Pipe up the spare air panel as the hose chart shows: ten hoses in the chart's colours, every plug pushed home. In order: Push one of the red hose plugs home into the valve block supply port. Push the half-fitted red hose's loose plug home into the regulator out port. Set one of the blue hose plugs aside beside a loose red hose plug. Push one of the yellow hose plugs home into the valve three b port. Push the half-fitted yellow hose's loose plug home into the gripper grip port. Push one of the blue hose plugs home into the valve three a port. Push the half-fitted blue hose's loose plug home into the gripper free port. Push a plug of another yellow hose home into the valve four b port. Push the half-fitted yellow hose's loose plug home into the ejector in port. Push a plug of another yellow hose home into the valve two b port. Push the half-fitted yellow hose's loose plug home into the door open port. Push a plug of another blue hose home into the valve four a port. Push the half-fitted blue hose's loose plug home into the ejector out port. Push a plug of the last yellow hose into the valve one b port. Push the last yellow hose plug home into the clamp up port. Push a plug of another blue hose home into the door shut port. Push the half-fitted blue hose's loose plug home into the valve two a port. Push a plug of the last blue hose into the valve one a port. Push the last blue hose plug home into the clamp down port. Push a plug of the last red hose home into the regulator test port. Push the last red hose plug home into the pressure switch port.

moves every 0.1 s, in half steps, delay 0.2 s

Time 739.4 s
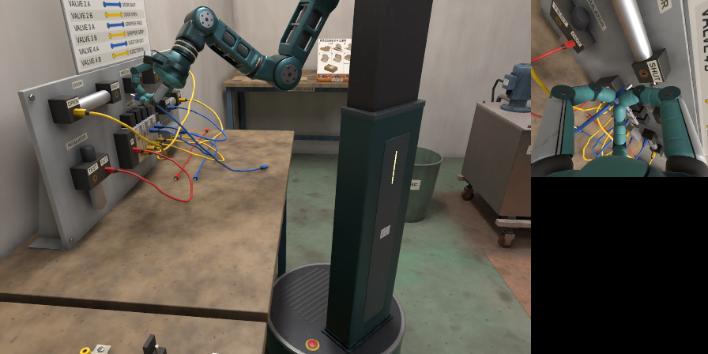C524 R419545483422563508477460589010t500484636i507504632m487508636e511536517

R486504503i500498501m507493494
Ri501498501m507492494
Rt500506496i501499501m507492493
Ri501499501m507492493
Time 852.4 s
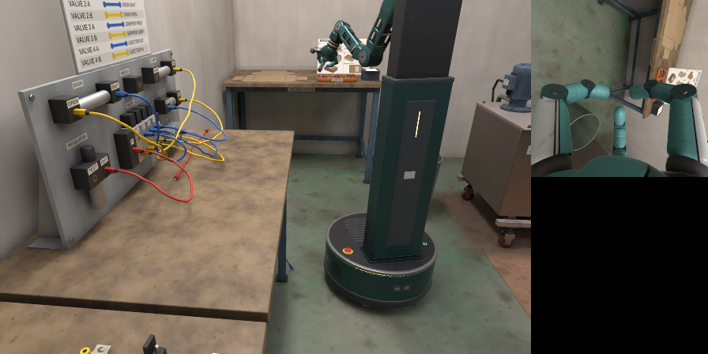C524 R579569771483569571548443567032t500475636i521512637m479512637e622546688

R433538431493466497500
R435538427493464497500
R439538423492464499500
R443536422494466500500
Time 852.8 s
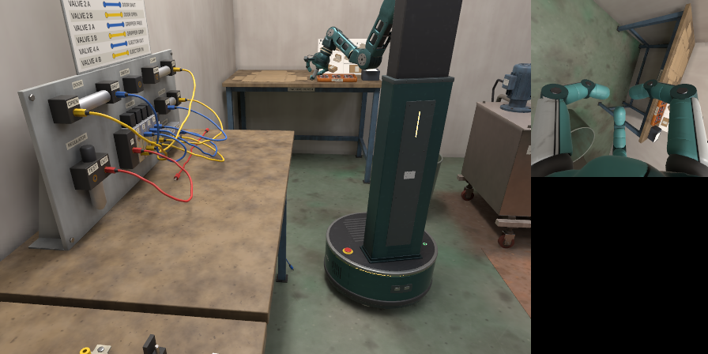C524 R563578756468573561528446579032t500475636i521512637m479512637e619548682

R449536420494466500500
R451538415492464499500
R456536413492464499500
R461534412492464499500
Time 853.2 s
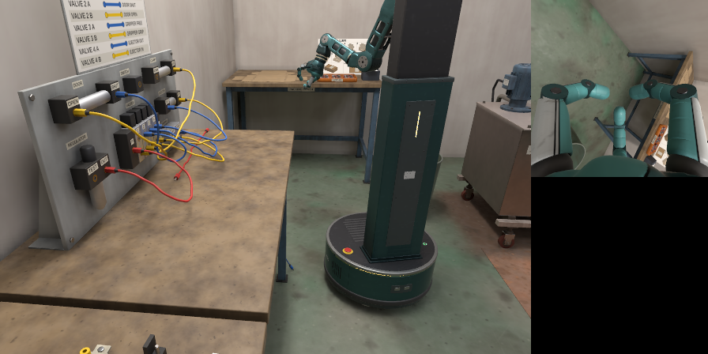C524 R551586738455576547505450586032t500475636i521512637m479512637e618550677

R464534409492464499500
R469532409491466501500
R474532407491466501500
R479532405491464501500
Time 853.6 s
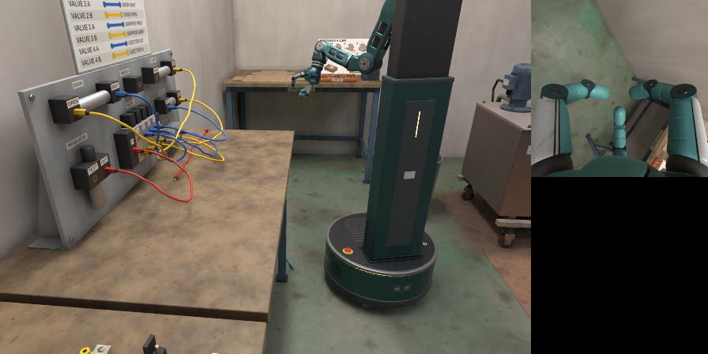C524 R542594717445578529481455587032t500475636i521512637m479512637e617552671

R483530404491466501500
R488528404491466501500
R492528404489466500500
R499528404489466500500
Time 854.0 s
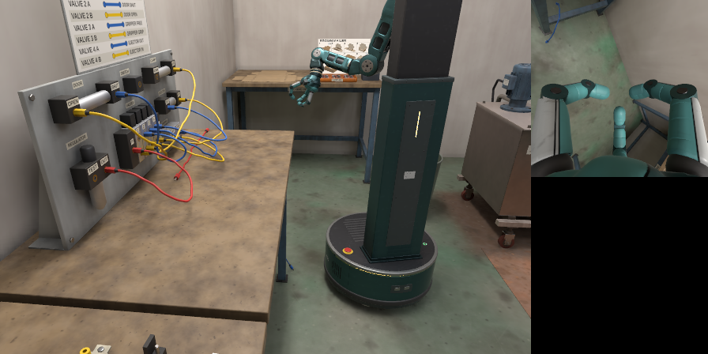C524 R538601696440579509460460582032t500475636i521512637m479512637e618553666

R503524408489466500500
R507520416491470501500
R508516430492476499500
R508514445494480500500
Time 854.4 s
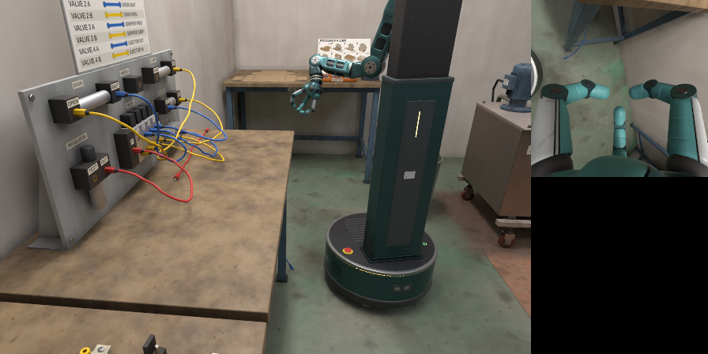C524 R538607675441579488440466572032t500475636i521512637m479512637e618554662

R506510464496486500500
R505506478496492500500
R502502490
hold
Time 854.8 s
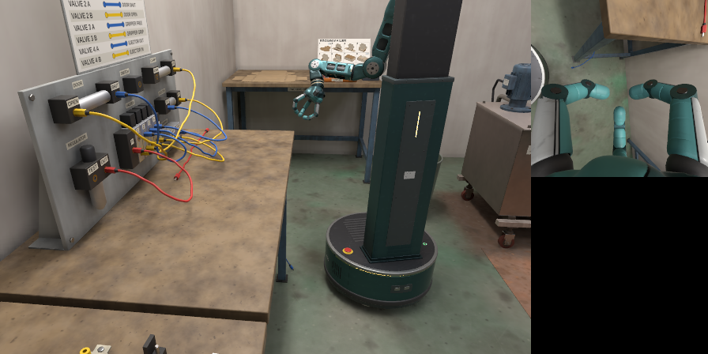C524 R539609664443579477431469565032t500475636i521512637m479512637e619554659

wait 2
R500502500
R500508500e498510499
R500516500e498518499
R500522500e500524500
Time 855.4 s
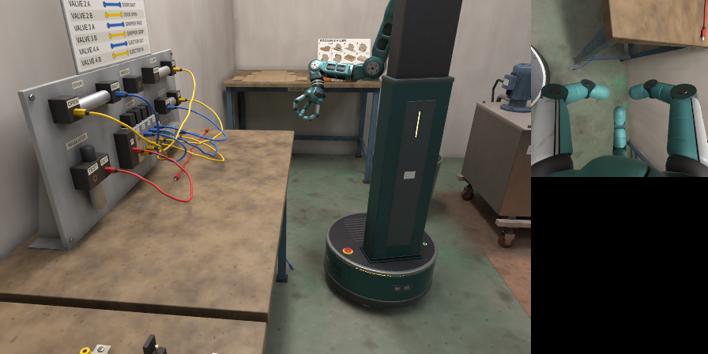C524 R540610663443579476430469565032t500475636i521512637m479512637e619554659

R500528500e500528500
R500534500e500536500
R500540500e500540500
R500544500e497540501
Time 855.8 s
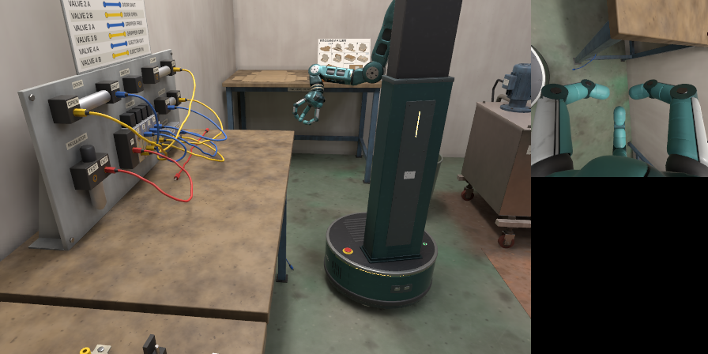C524 R540616663443579476430469565032t500475636i521512637m479512637e619559659

R500550500e497540501
R500548500e497540501
R500540500e500540500
R500536500e500540500
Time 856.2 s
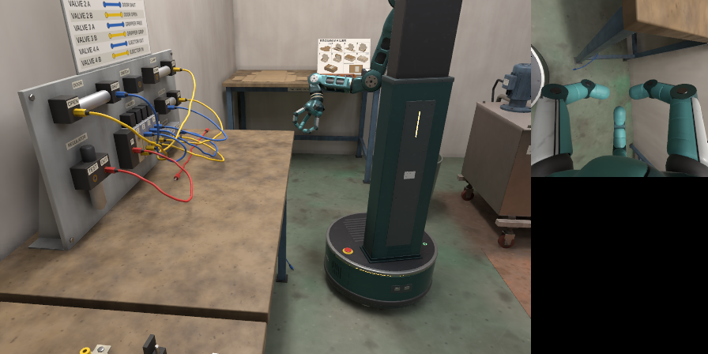C524 R540626663443579476430469565032t500475636i521512637m479512637e619568659

R500542500e500540500
R500540500e500540500
R500538500e500540500
R500540500e500540500
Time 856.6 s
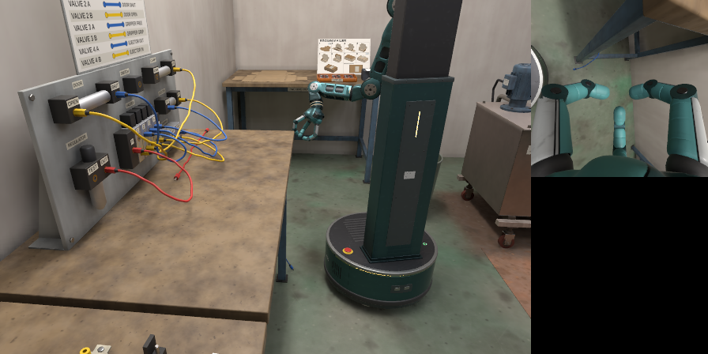C524 R540635663443579476430469565032t500475636i521512637m479512637e619577659

R500540500e500540500
R500538500e500540500
R500540500e500540500
R500540500e500540500
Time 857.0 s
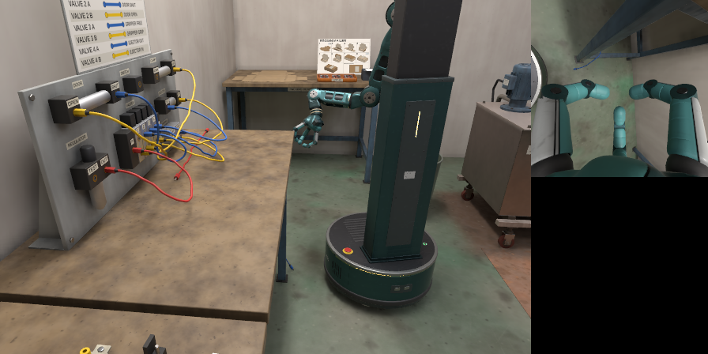C524 R539644663443579476430469565032t500475636i521512637m479512637e619586659

R500538500e500540500
R500538500e500540500
R500538500e500540500
R500540500e500540500
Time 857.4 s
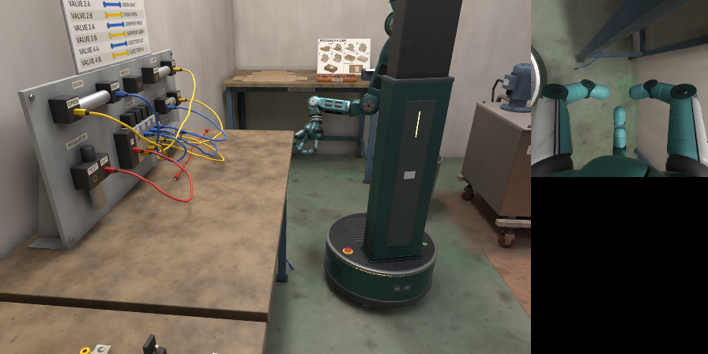C524 R539652663443579476430469565032t500475636i521512637m479512637e619594659

R500538500e500540500
R500542500e500540500
R500542500e500540500
R500540500e500540500
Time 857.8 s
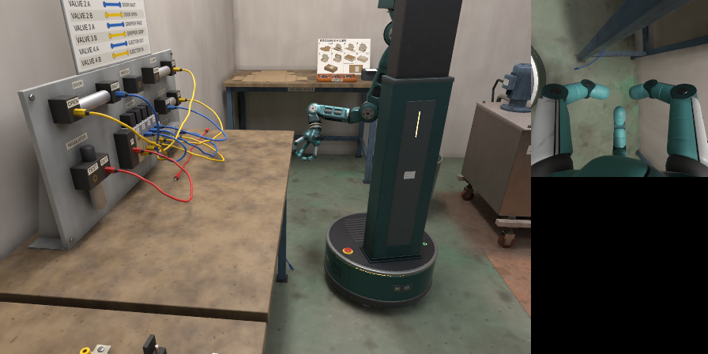C524 R539661663443579476430469565032t500475636i521512637m479512637e619603659

R500538500e500540500
R502538501e500540500
R502538501e500540500
R500540500e500540500
